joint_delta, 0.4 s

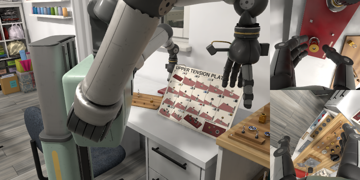R joints 155 18 -123 94 -84 59 60, 467 -131 376, 0 0 -100, 0 100 0, 126, tips 0 -75 145, 23 74 147, 0 74 147, -23 74 147. L joints -56 132 -69 59 58 43 -141, 317 805 71, 0 0 -100, -45 -89 0, 36, tips 0 28 144, 23 -25 146, 0 -26 147, -23 -25 146. Torso joints 566. Base. Camera 261 -788 629, -12 93 -35, 99 11 -4

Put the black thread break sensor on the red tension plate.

L519508486504507511503499t500500500i500500500m500499500r500500500 B500500500
